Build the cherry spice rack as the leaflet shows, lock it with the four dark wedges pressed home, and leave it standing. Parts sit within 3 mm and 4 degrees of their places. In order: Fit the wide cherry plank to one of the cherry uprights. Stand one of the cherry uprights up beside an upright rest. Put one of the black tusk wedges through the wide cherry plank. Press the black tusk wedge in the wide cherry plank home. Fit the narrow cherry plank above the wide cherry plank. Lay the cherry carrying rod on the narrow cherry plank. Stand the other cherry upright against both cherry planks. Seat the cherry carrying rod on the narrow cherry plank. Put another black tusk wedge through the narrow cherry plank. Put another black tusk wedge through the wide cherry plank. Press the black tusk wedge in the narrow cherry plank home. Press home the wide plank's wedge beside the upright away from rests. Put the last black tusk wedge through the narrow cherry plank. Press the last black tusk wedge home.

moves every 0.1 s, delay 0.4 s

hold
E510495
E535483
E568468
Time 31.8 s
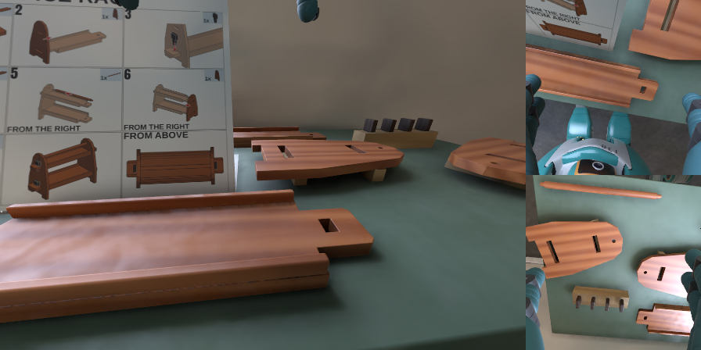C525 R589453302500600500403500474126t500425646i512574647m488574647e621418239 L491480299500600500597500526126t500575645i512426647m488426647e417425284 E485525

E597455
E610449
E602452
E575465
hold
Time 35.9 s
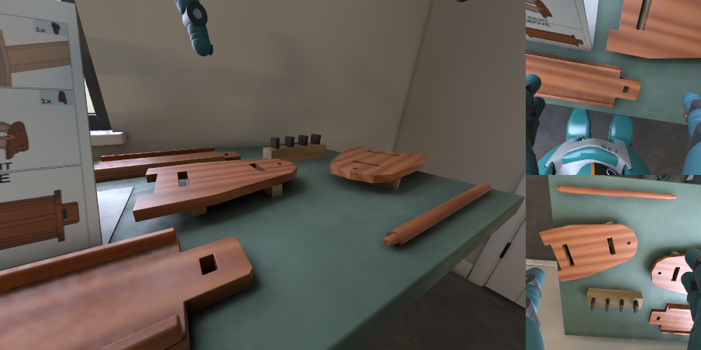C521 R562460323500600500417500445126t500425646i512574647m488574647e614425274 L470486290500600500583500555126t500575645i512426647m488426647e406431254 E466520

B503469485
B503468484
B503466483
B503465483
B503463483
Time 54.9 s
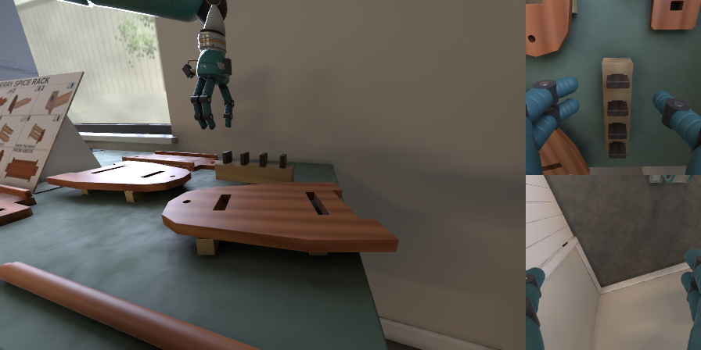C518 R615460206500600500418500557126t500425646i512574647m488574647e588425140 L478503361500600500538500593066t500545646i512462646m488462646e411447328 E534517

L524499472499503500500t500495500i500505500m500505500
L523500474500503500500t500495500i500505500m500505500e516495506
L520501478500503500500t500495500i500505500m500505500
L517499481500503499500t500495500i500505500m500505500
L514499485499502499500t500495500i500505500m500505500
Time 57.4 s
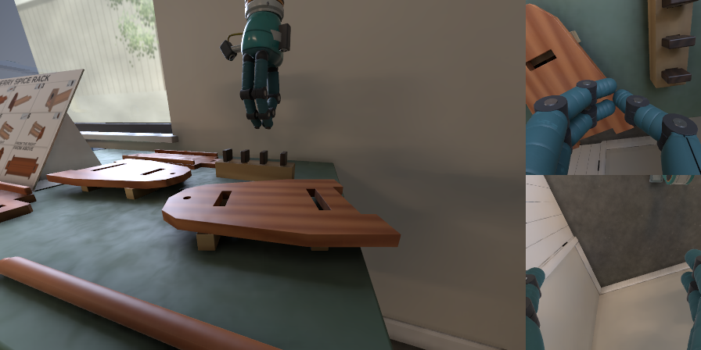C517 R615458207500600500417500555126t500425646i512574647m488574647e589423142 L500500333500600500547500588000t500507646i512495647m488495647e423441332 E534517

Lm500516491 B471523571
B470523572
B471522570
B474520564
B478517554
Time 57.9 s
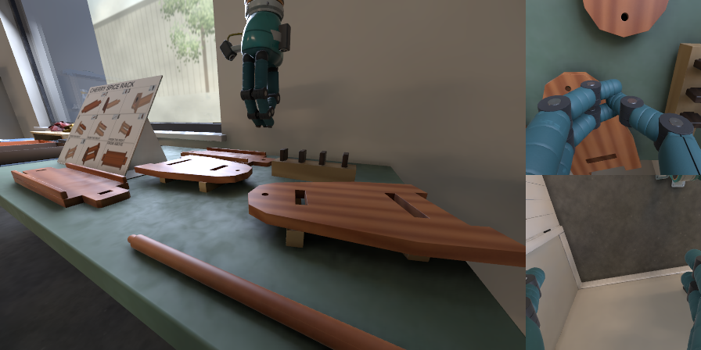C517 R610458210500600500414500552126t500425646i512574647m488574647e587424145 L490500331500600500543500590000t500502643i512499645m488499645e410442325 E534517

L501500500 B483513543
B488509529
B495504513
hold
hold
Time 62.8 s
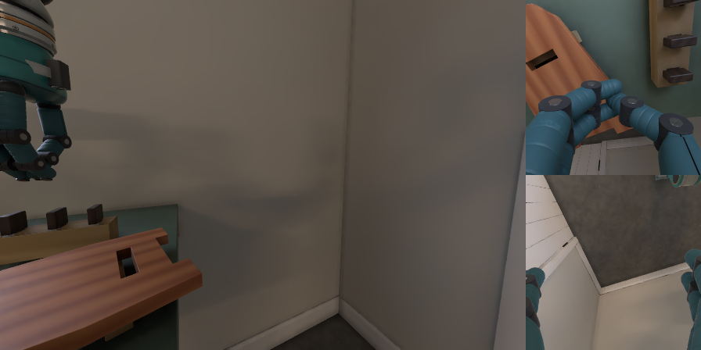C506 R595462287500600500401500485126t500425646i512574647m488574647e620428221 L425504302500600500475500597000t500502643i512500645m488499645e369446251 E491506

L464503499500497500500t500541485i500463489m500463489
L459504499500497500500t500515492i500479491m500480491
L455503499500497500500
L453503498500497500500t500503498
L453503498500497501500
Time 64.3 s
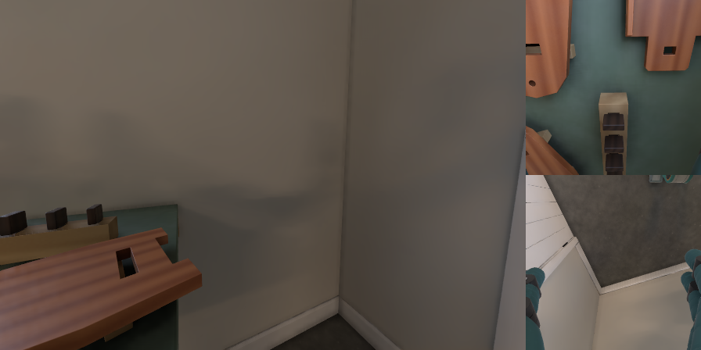C506 R595462287500600500401500485126t500425646i512574647m488574647e620428221 L362509301500600500462500592126t500590636i512411638m488412637e361451226 E491506

L456509501e502501514
L456511501501499501500
L460512501501499501500
L464516500
L470514500
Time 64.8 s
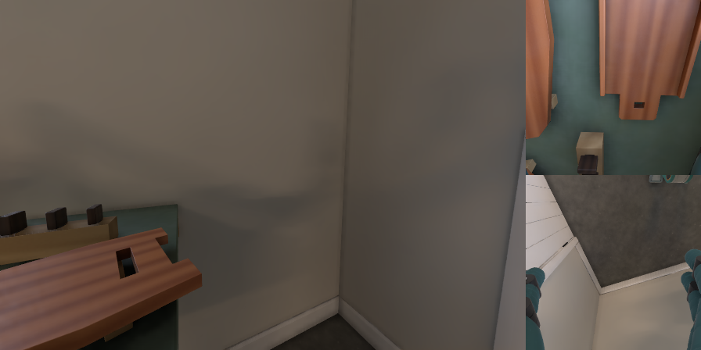C506 R595462287500600500401500485126t500425646i512574647m488574647e620427221 L337512300501600499457501590126t500590636i512411638m488412637e361453231 E491506

L476511500
L483507501
L488504501
L494502500
hold
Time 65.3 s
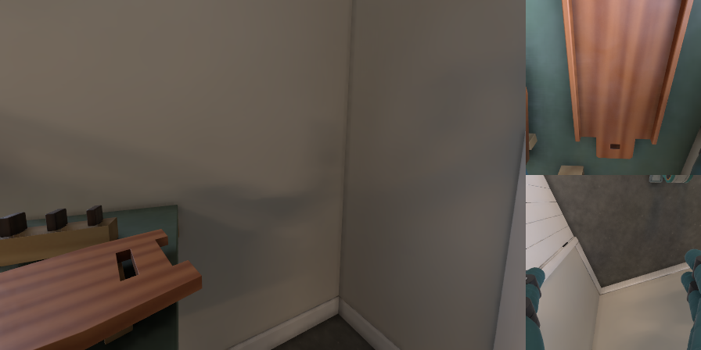C506 R595463287500600500401500485126t500425646i512574647m488574647e620428221 L317519300501600500457500590126t500590636i512411638m488412637e363458242 E491506

L500500500
hold
L500501501
L500505500
L499511500
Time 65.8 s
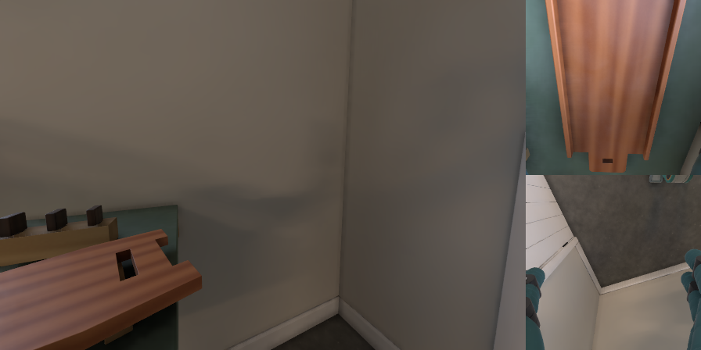C506 R595463287500600500401500485126t500425646i512574647m488574647e620428221 L313521300500600500457500590126t500590636i512411638m488412637e363460245 E491506

L499519500
L500525499
L500526499
L499525499
L500519499
L500513500
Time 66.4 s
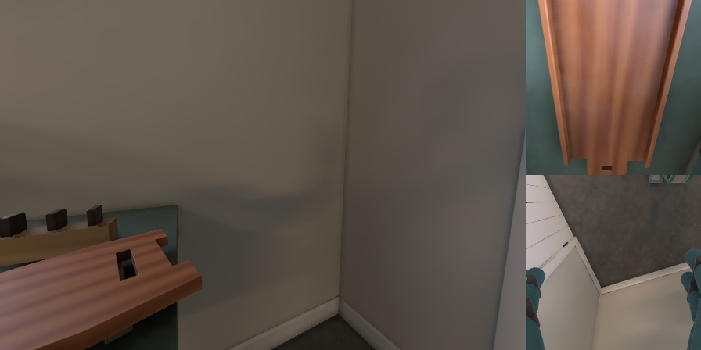C506 R595463287500600500401500485126t500425646i512574647m488574647e620428221 L313527300500600500457500590126t500590636i512411638m488412637e363463245 E491506

L500506500
hold
hold
hold
L500500500
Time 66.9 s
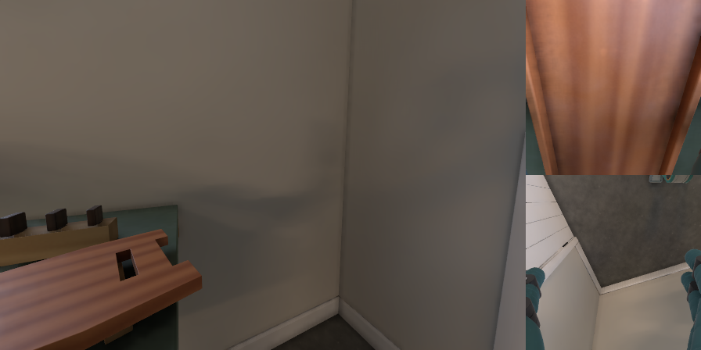C506 R595462287500600500401500485126t500425646i512574647m488574647e620428221 L313538300500600500457500590126t500590636i512411638m488412637e363466246 E491506

Lt500494504i500507504m500504503
hold
Li500506504m500504503
Lt500496503i500504503m500504503
Lt500496503i500504503m500504503
Lt500496502i500501500m500505503
Lt500495503m500506504
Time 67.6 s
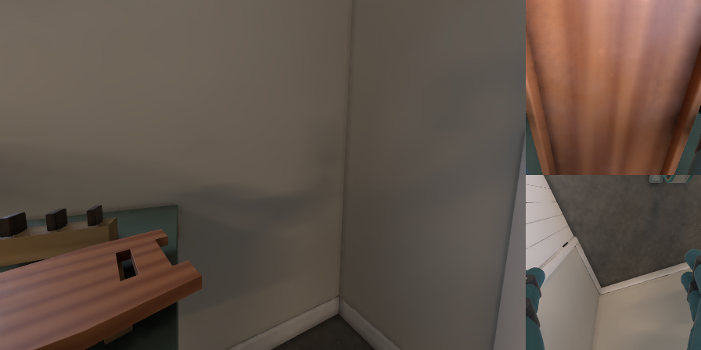C506 R595463287500600500401500485126t500425646i512574647m488574647e620428221 L313538300500600500457500590126t500585639i512417641m488415640e363466246 E491506

Lt500495502i500506503m500504502
Li500507504m500504502
Li500506503m500506502
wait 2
L500500501t500496502m500503501
L500499501
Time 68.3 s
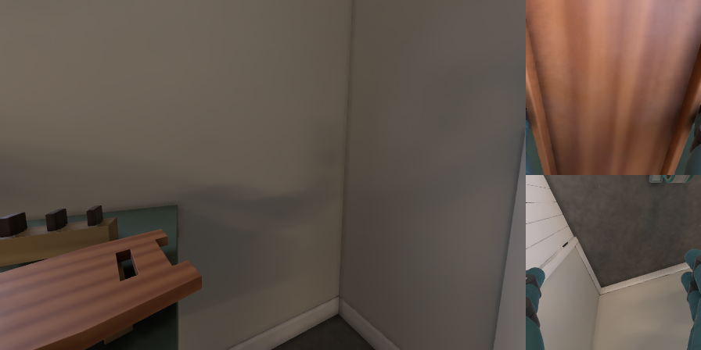C506 R595463287500600500401500485126t500425646i512574647m488574647e620428221 L313537300500600500457500590126t500580642i512420643m488420643e363466246 E491506

L500497500
L500495500
L500494500
L499495500t500495502i500505502m500504502
L499496500t500494502i500506502m500505502
Lt500494503i500506503m500505503
L500498500t500493503i500507503m500506503
Lt500492503i500508503m500507503
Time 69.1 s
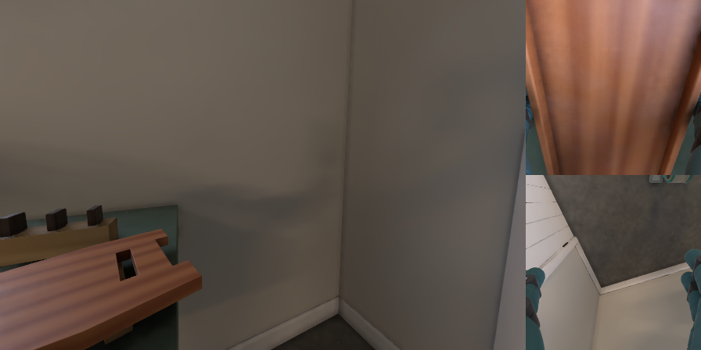C506 R595462287500600500401500485126t500425646i512574647m488574647e620428221 L313535300500600500457500590126t500579643i512421644m488421643e363465245 E491506

Lt500489504i500510504m500509504
Lt500488505m500510504
Lt500487505i500511505m500510504
L500499500
L500498500t500485505i500513505m500511504
hold
L500497500t500483506i500514505m500513505
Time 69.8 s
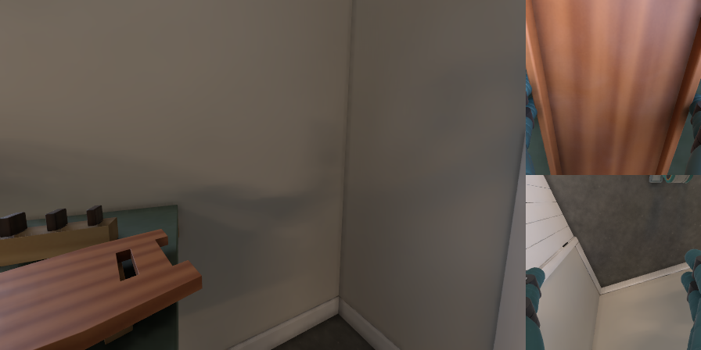C506 R595463287500600500401500485126t500425646i512574647m488574647e620428221 L313535300500600500457500590126t500577644i512423645m488423645e363465245 E491506

hold
L500496500t500481506i500516505m500514505
hold
Lt500479506i500517505m500516505
hold
Lt500477506i500518505m500517505
hold
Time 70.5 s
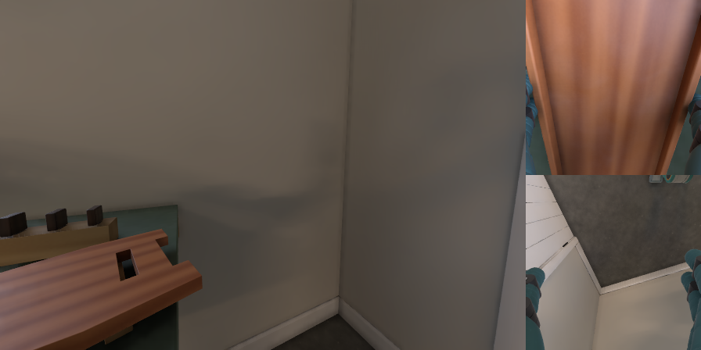C506 R595462287500600500401500485126t500425646i512574647m488574647e620428221 L313534300500600500457500590126t500577644i512423645m488423645e363465245 E491506

Lt500475507i500519506m500518506
Lt500474507i500520506m500519506
hold
Lt500472507i500522507m500521506
Lt500471507
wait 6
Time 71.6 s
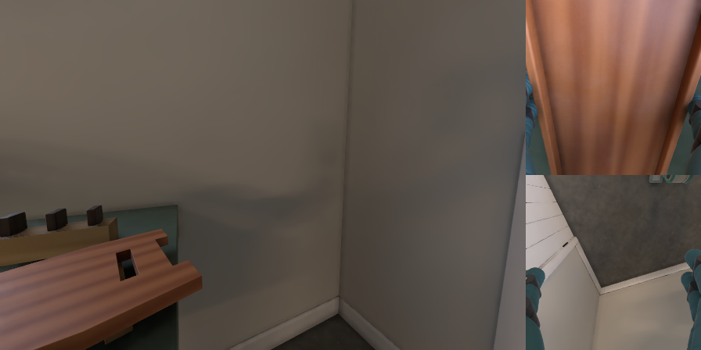C506 R595462287500600500401500485126t500425646i512574647m488574647e620428221 L313534300500600500457500590126t500577644i512423645m488423645e363465245 E491506

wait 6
L501499500e501497502
L501501500
L500502500
L499503499
L500504499
L500505500
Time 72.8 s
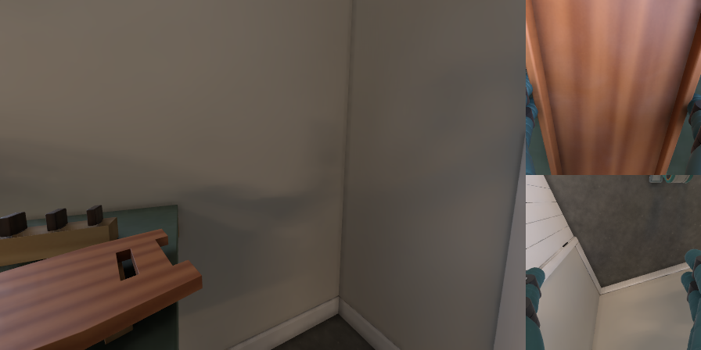C506 R595463287500600500401500485126t500425646i512574647m488574647e620428221 L313534300500600500457500590126t500577644i512423645m488423645e363464246 E491506

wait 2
L500506499
L500507499
L500508499
L499510499
L499511500
Lt500471507i500525507m500523507
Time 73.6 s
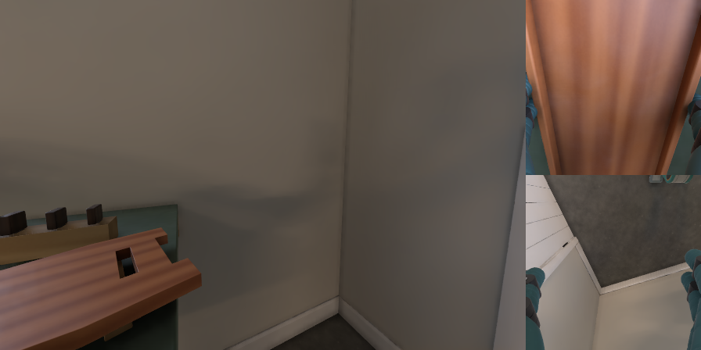C506 R595462287500600500401500485126t500425646i512574647m488574647e620428221 L313534300500600501457499590126t500577644i512423645m488423645e363464246 E491506

L500511500
hold
hold
L499508500
L499506501
L499504501
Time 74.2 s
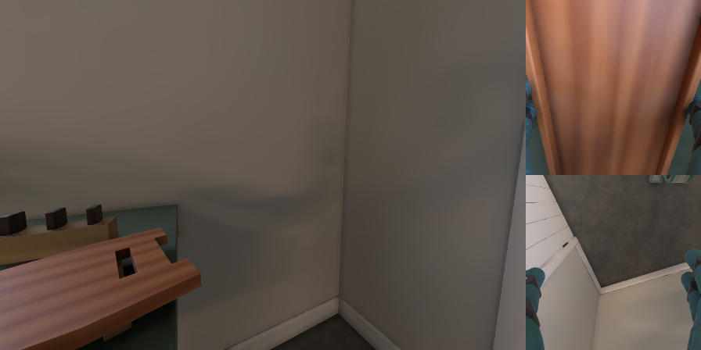C506 R595462287500600500401500485126t500425646i512574647m488574647e620428221 L312534300500600501457499590126t500577644i512423645m488423644e363464247 E491506

L499502500
L499502500
hold
hold
Lt500486505i500512504m500511504
Lt500499500i500500501m500500501
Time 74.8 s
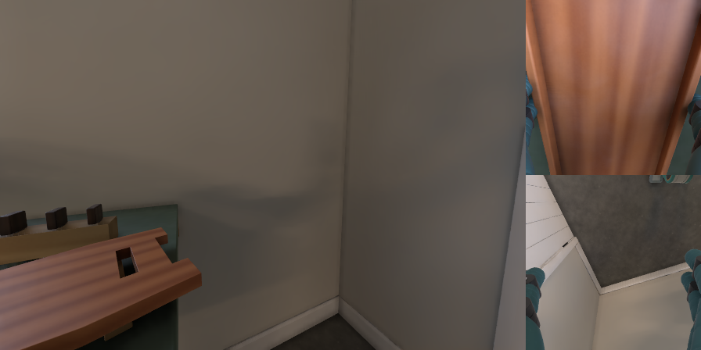C506 R595462287500600500401500485126t500425646i512574647m488574647e620428221 L312534300500600501457499590126t500577644i512423645m488423644e363464246 E491506

Lt500501500i500499499m500499499
Lt500502499i500498498m500498498
Lt500503499i500498498m500498498
Lt500510494i500492495m500492495
Lt500509494i500492495m500492495
Lt500505497i500496498m500496498
Li500501500m500500501
Lt500499501i500502501m500502501
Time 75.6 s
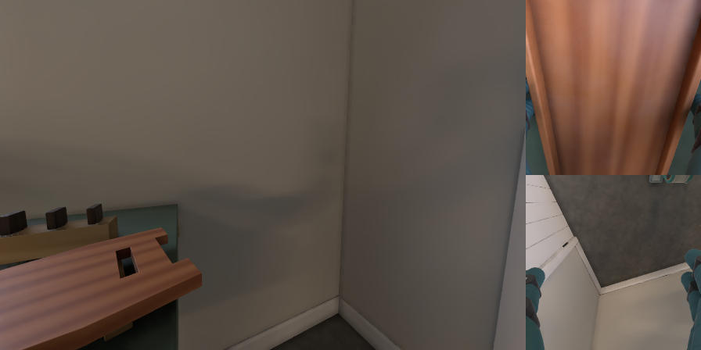C506 R595462287500600500401500485126t500425646i512574647m488574647e620428221 L312534300500600500457500590126t500582642i512418642m488418642e363464246 E491506

hold
hold
hold
L500501500m500499500
L500502500
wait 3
Lt500493505i500503503m500506504
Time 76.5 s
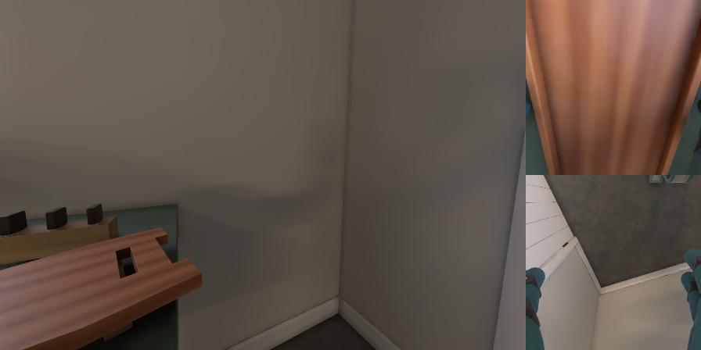C506 R595462287500600500401500485126t500425646i512574647m488574647e620428221 L312535300500600500457500590126t500587639i512415640m488415640e363464246 E491506

hold
Lt500492504i500505503m500506504
Lt500492503i500507504m500507504
Lt500499500i500507504m500502501
Lt500501499i500501500m500504501
Lt500491503i500508502m500511504
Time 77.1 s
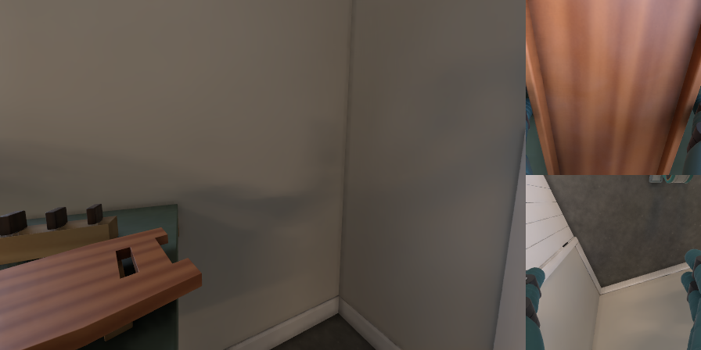C506 R595462287500600500401500485126t500425646i512574647m488574647e620428221 L312535300500600500457500590126t500580643i512418642m488419643e363465246 E491506

Lt500478507i500515505m500519506
Lt500470508i500522507m500525508
hold
Lm500524507
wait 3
L500499500
L500498500
L500495500
L500492500
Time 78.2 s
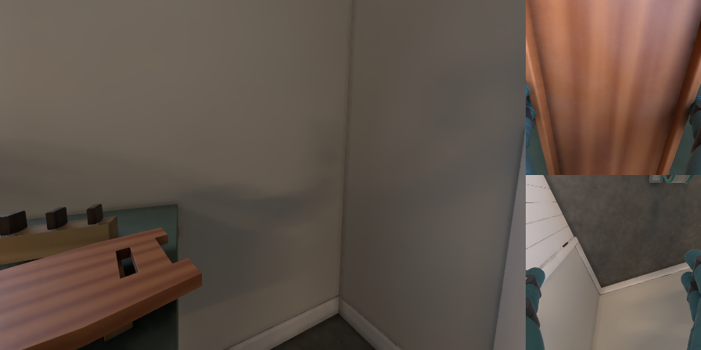C506 R595462287500600500401500485126t500425646i512574647m488574647e620428221 L312535300500600500457500590126t500577644i512423644m488423644e363464246 E491506

L500492500
L500494499
L500494500
L501496500
hold
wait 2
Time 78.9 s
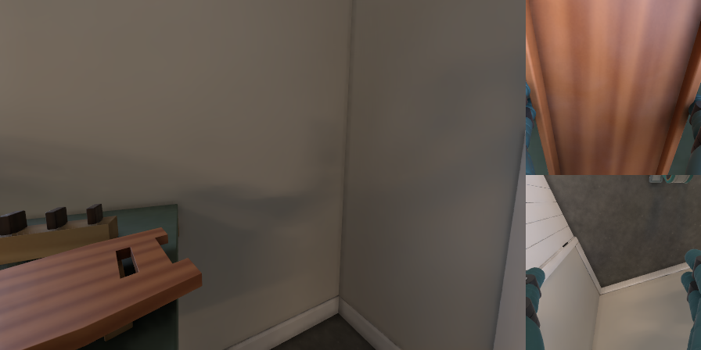C506 R595462287500600500401500485126t500425646i512574647m488574647e620428221 L312532300500600500457500590126t500577644i512423644m488423644e363463246 E491506

hold
L500498499
hold
L500498499
hold
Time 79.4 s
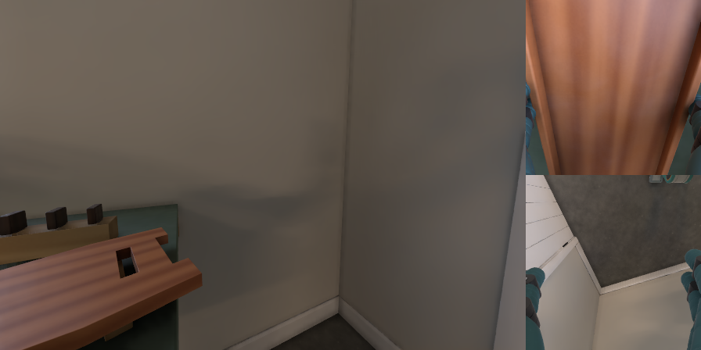C506 R595462287500600500401500485126t500425646i512574647m488574647e620428221 L313532300500600500457500590126t500577644i512423644m488423644e363463246 E491506

L500498500
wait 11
Lt500471507i500519506
hold
hold
hold
hold
hold
hold
hold
hold
hold
L501497500
L503496499
L505495499
L507494498
L509492497
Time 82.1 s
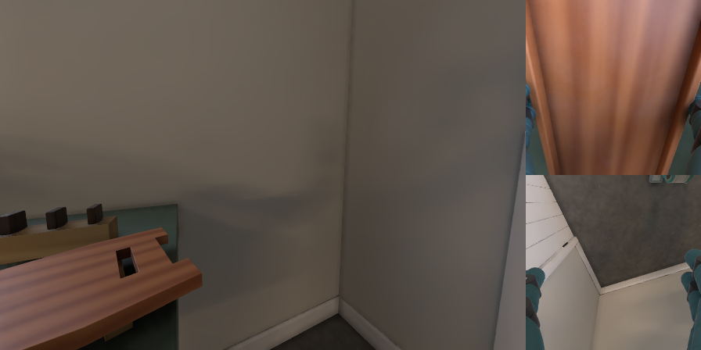C506 R595462287500600500401500485126t500425646i512574647m488574647e620428221 L313532300500600500457500590126t500577644i512423644m488423644e363463245 E491506

L510490497
L510489498
L510488497
L510487497
L509487498
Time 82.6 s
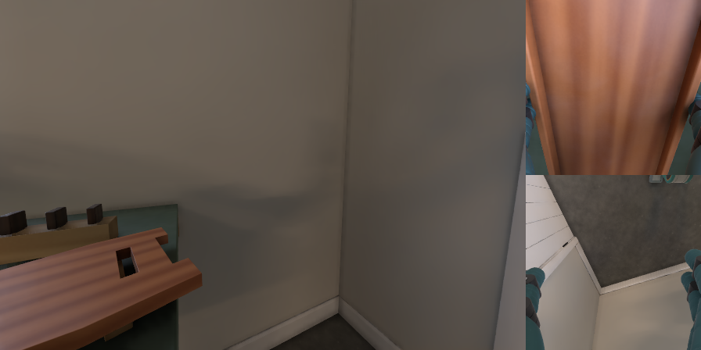C506 R595462287500600500401500485126t500425646i512574647m488574647e620428221 L316529299500600500457500590126t500577644i512423644m488423644e362459240 E491506

L507485499
L506484500
L505483500
L505483501
L504484500
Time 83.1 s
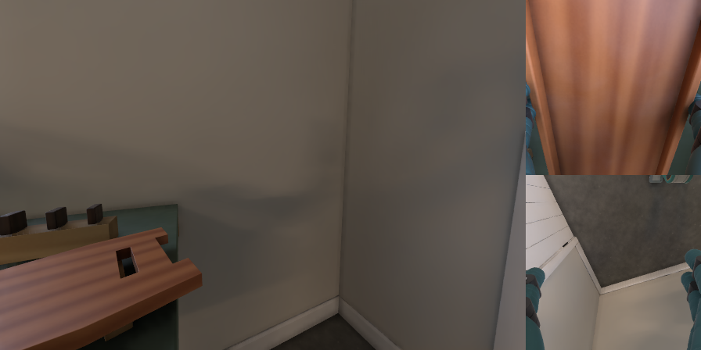C506 R595462287500600500401500485126t500425646i512574647m488574647e620428221 L321523298500600500457500590126t500577644i512423644m488423644e361456235 E491506

L504486500
L504488500
L503490499
L502492499
L502495500
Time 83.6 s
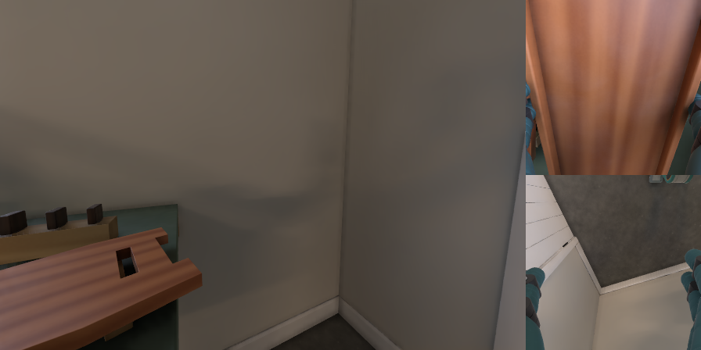C506 R595462287500600500401500485126t500425646i512574647m488574647e620428221 L323515298500600500457500590126t500577644i512423644m488423644e361454233 E491506

L501497500
hold
hold
L501498500
hold
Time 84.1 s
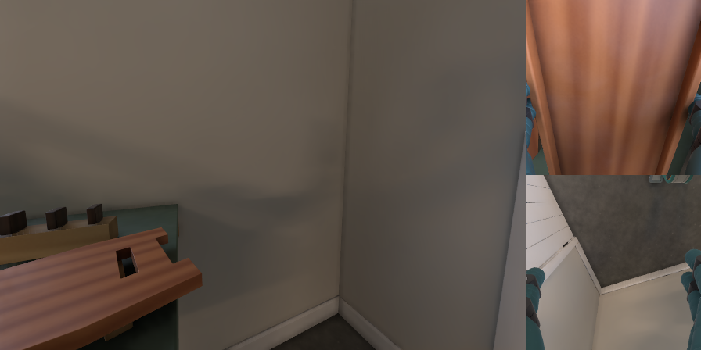C506 R595462287500600500401500485126t500425646i512574647m488574647e620428221 L324512298500600500457500590126t500577644i512423644m488423644e361453232 E491506

L502498500
L505498501
L508497502
L511497503
L514497504
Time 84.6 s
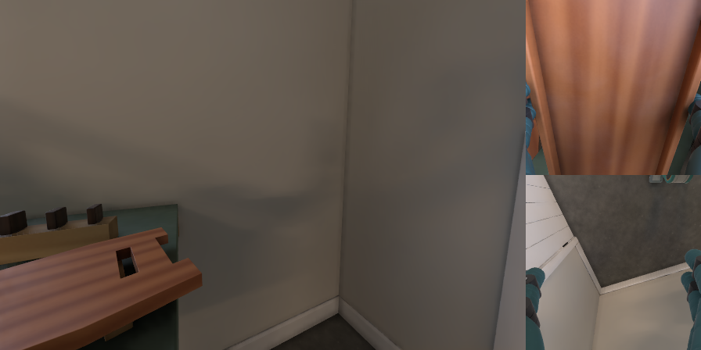C506 R595462287500600500401500485126t500425646i512574647m488574647e620428221 L325512298500600500457500590126t500577644i512423644m488423644e361453232 E491506

L517497505
L521497506
L525496506
L527495507
L528495507
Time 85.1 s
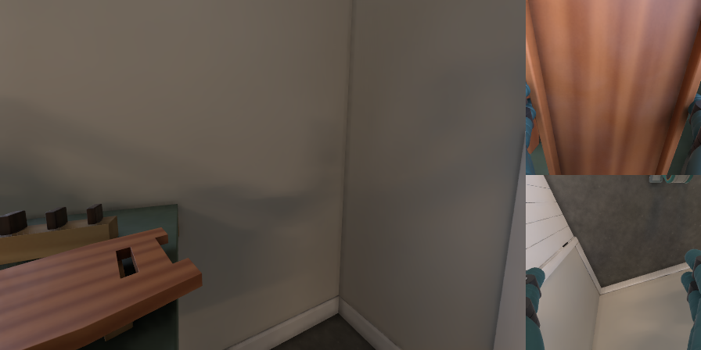C506 R595462287500600500401500485126t500425646i512574647m488574647e620428221 L331511300500600500457500590126t500577644i512423644m488423644e361453231 E491506

L528495506
L528495506
L528495506
L528495507e502495505
L528495507
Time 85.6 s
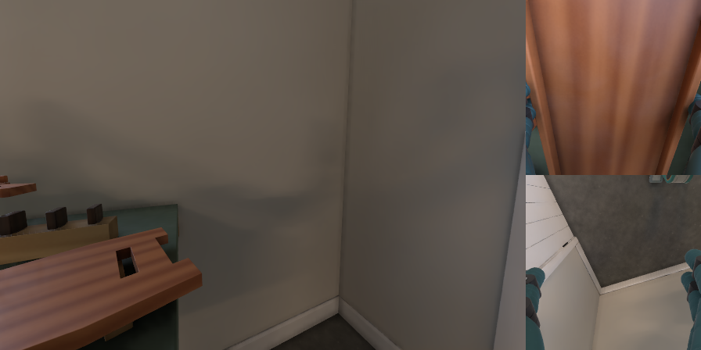C506 R595462287500600500401500485126t500425646i512574647m488574647e620428221 L345510303500600500456500590126t500576644i512423644m488423644e361452230 E491506

L529495506
L529496504
L529496504500501500500
L530497503
L531497502500502499500
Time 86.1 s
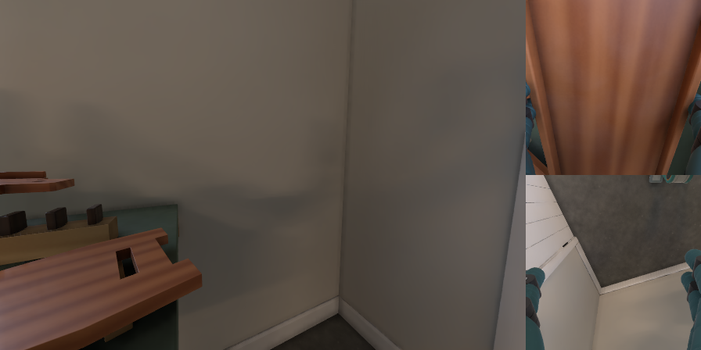C506 R595462287500600500401500485126t500425646i512574647m488574647e620428221 L361508307500600500456500590126t500576644i512423644m488423644e362451232 E491506

L530498500500502499500t500470507i500518506
L529499499500503500500
L528499498500503500500
L528498498500503499500
L528498497499503499500
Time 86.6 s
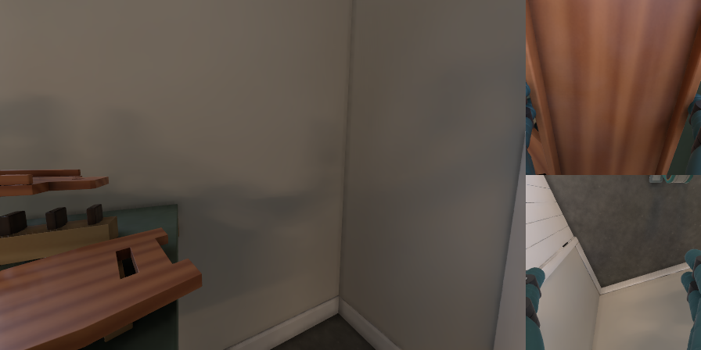C506 R595462287500600500401500485126t500425646i512574647m488574647e620428221 L377507308500600500459500591126t500576644i512423644m488423644e362450234 E491506

L529498496500503500500
L529499496500503500500
L528499496500503500500e504496508
L528499497500503500500
L528498498500503499500
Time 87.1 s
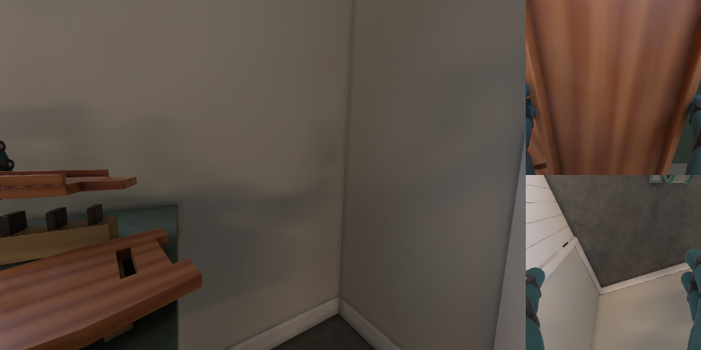C506 R595462287500600500401500485126t500425646i512574647m488574647e620428221 L392507307500600500464500593126t500576644i512422644m488422644e363450238 E491506

L529498497500503499500
L529499496
L527498496500502500500
L525498497500503500500
L522499498499503500500
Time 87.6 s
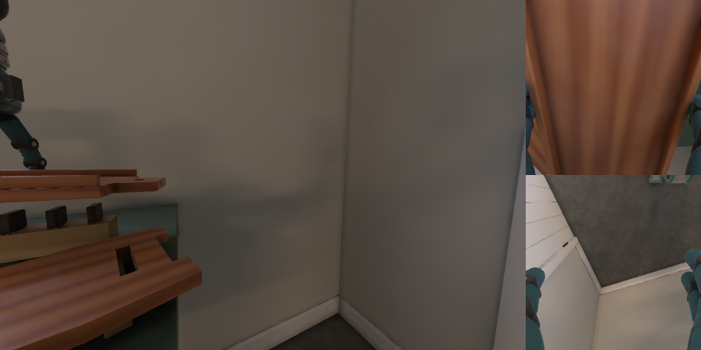C506 R595461287500600500401500485126t500425646i512574647m488574647e620427221 L409507305500600500469500595126t500576644i512422644m488422644e365448243 E491506

L519499498
L515498498500502500500
L512498498
L509499498
L506499499
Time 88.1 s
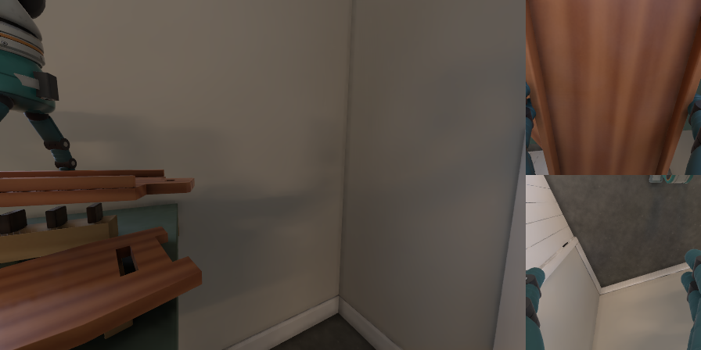C506 R595461287500600500401500485126t500425646i512574647m488574647e620427221 L420507304500600499472500596126t500576644i512422644m488422644e368447250 E491506

hold
hold
hold
B498502504
B494505514
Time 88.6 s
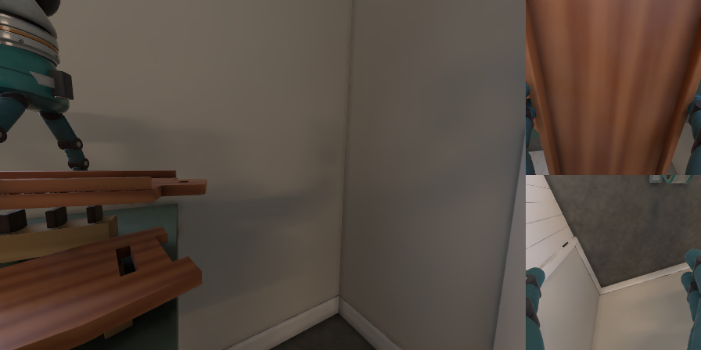C506 R595461287500600500401500485126t500425646i512574647m488574647e620427221 L425507303500600500474500597126t500576644i512422644m488422644e370447253 E491506

B488510529
B482516543
L499498498 B477520555
B473523564
B470524570
B469524572
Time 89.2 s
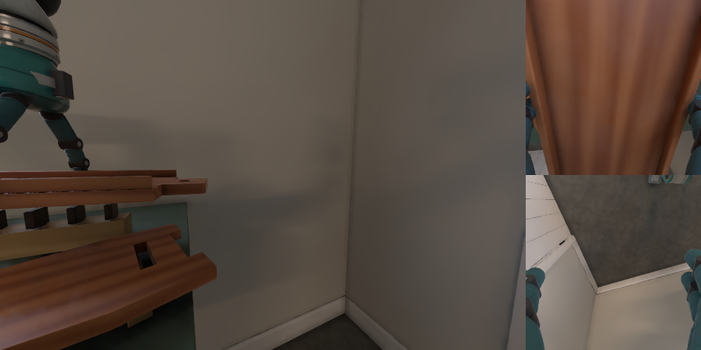C506 R594460294500600500402500482126t500425646i512574647m488574647e619426229 L423505305499600500472500596126t500576644i512422644m488422644e367445249 E491506

B470524570
B473522565
B477520557
B482516545
B487511531
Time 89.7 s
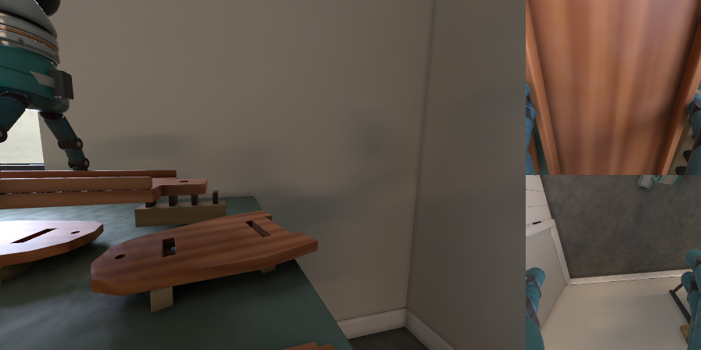C506 R591460292500600500402500478126t500425646i512574647m488574647e619426229 L420505297500600500468500595126t500576644i512422644m488422644e366446238 E491506

B493505516
hold
hold
hold
hold
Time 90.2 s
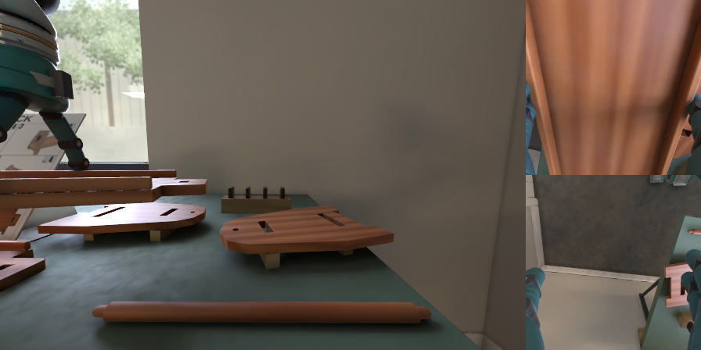C506 R595461290501600500401501484126t500425646i512574647m488574647e621427225 L425506305500600500473500596126t500576644i512422644m488422644e370447254 E491506

hold
hold
hold
hold
Rt500494497i500506497m500506497
